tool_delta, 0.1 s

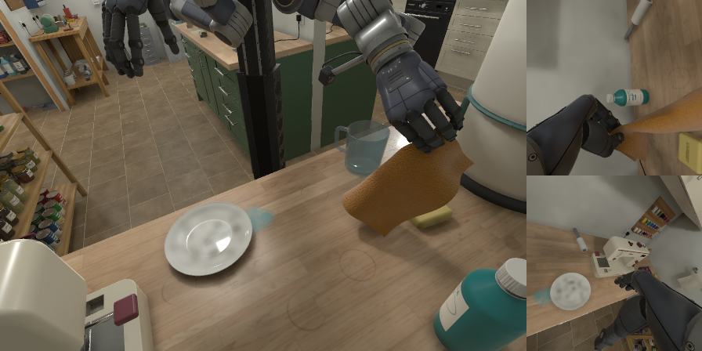R -208 121 495, 0 100 0, -33 0 -94, 96, tips 15 -12 123, 21 106 124, 4 106 125, -13 107 122, -28 104 102. L 237 251 339, 62 76 -21, 32 0 95, 0, tips 17 -32 123, 22 -48 125, 4 -45 124, -12 -47 122, -27 -49 109. Camera 487, -7 65 76, 99 10 0

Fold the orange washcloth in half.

R500500500500500500500 L489500492512499514500t502465483i497521488m501508494r500500500l500499500
